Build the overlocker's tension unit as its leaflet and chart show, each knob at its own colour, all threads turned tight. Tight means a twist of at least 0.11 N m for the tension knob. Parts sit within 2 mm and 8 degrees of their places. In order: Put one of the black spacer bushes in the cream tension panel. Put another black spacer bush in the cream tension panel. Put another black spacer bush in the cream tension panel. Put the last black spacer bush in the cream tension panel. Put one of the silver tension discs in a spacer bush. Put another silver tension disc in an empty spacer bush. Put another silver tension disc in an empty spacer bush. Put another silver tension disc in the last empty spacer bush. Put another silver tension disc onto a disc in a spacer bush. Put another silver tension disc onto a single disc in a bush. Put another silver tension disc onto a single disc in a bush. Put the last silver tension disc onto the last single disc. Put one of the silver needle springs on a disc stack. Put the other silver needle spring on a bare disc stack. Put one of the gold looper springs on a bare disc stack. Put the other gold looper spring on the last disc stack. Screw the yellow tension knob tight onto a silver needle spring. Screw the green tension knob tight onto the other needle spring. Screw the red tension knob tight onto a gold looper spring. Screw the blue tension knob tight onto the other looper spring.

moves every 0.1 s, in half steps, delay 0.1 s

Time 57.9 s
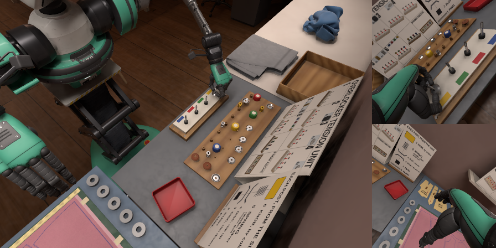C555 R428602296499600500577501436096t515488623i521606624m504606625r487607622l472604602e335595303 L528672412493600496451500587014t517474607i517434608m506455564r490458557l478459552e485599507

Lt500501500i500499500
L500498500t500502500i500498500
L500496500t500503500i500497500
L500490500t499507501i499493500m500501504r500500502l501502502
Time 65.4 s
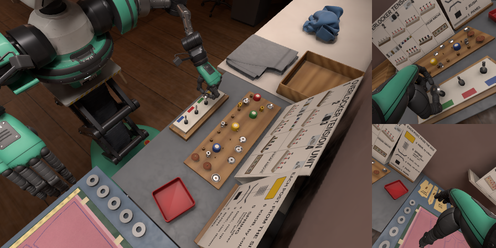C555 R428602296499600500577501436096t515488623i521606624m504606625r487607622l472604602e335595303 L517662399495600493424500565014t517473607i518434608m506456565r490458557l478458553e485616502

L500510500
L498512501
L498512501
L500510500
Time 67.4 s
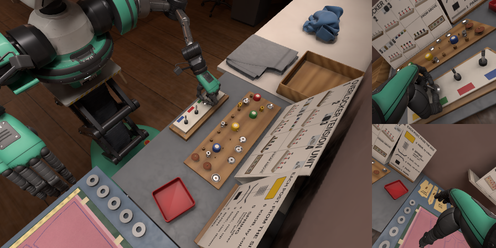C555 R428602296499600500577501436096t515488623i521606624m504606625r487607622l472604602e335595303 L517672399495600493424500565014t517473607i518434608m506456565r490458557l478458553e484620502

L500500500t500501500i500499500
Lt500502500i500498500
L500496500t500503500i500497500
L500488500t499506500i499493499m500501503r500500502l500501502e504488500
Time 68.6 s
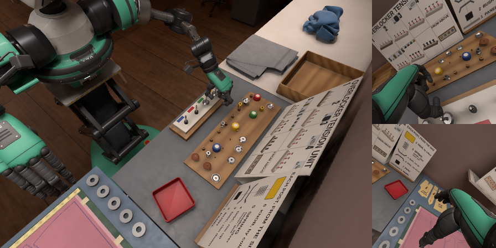C555 R428602296499600500577501436096t515488623i521606624m504606625r487607622l472604602e335595303 L530659383496600496418499557023t516480607i517426607m506456574r490459564l479461559e492633476

L569516414502484495500r500500502
L568518417502486495500r500501501
L560518428502486495500
L548516444502488495500r500501501
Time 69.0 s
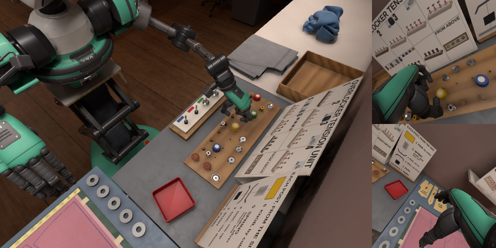C555 R428602296499600500577501436096t515488623i521606624m504606625r487607622l472604602e335595303 L545663365498600499412499548023t516480607i517426607m506456574r490459565l479461559e495634453

L533512463
L520506479501496497500
L510504494
hold
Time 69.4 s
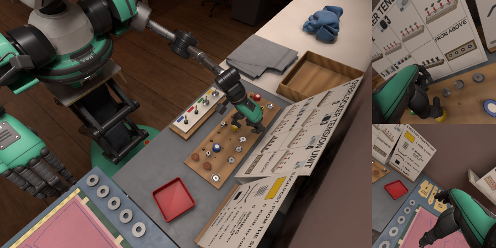C555 R428602296499600500577501436096t515488623i521606624m504606625r487607622l472604602e335595303 L551665358499600501410499543023t516480607i517426607m506456574r490460566l479461559e495632445

hold
hold
L500516500
L499534498
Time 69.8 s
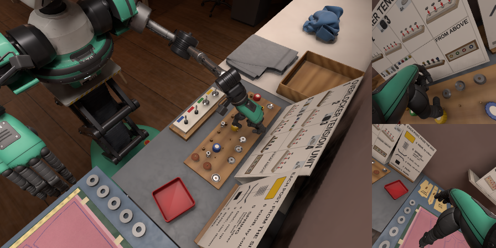C555 R428602296499600500577501436096t515488623i521606624m504606625r487607622l472604602e335595303 L551665358500600500410500543023t516480607i517426607m506456574r490460566l479461559e494633445

L499552498e493512505
L499558498
L497554499
L497540499
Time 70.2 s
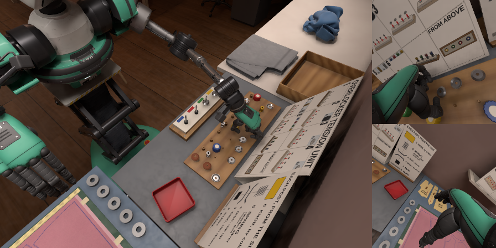C555 R428602296499600501577501436096t515488623i521606624m504606625r487607622l472604602e335595303 L551676357500600501410499543023t516480607i517426607m506456574r490460566l479461559e493636445

L500526500
L501514502
hold
L500502500
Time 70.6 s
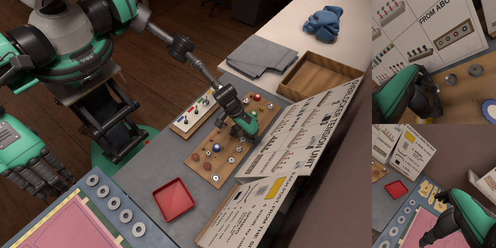C555 R428602296499600500577501436096t515488623i521606624m504606625r487607622l472604602e335595303 L551681357500600500410500543023t516480607i517426607m506456574r490460566l479461559e492637445

Lt501497500i500502501
Lt501495500i500504501
Li500505501
Lt500497500i500505500
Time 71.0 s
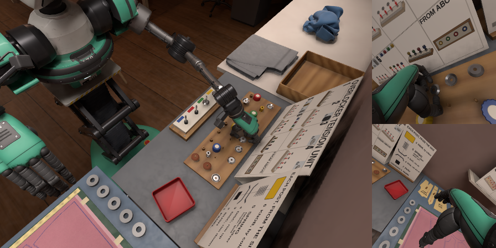C555 R428602296499600500577501436096t515488623i521606624m504606625r487607622l472604602e335595303 L551681357500600500410500543017t517476607i517430608m506456574r490460566l479461559e492637445

L498502501500500500500t500498500i501505500
Li501505500
Lt500498500i500505500
Lt500501500i500501500
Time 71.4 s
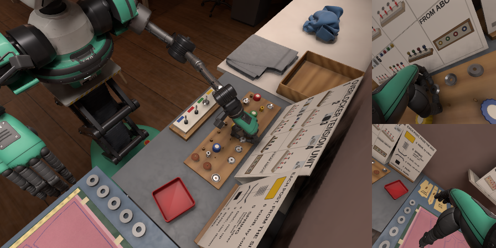C555 R428602296499600500577501436096t515488623i521606624m504606625r487607622l472604602e335595303 L551681357500600500410500543014t517474607i517435608m506456574r490460566l479461559e492637445

Lt500498499i500502499m500500498r500500498l500500499
L501500502t500497498i500503498m500500497r500500497l500500497
L501488502t501496499i501504499m500500497
L499474503m500500497r500500497l501500497
L488454507498500501500t500497499m500500497r500500497
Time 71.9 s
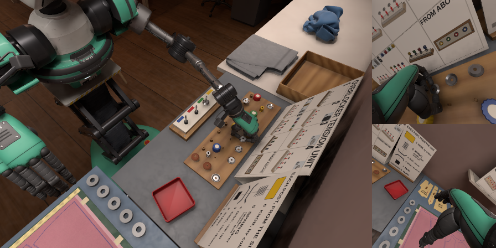C555 R428602296499600501577501436096t515488623i521606624m504606625r487607622l472604602e335595303 L551679358500600500410500543013t518474607i518434608m506456570r491460563l479461556e492637445

L474442517m500500497l500499498
L452440530496500501500i500505498m500500497r500500497l500500498
L433446542496500501500
L423458550497500503500m500500497r499499498l500499498e498502570
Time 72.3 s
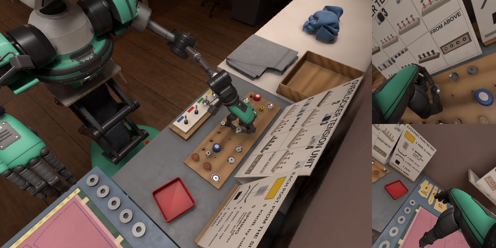C555 R428602296499600501577501436096t515488623i521606624m504606625r487607622l472604602e335595303 L540666365500600497410501543013t518474607i517434608m507456567r491460559l479460554e493637455

L418468554497500503500e496500571
L415478556497500503500e492502570
L412484555497500503500m500499499r500499499
L412488555498500505500
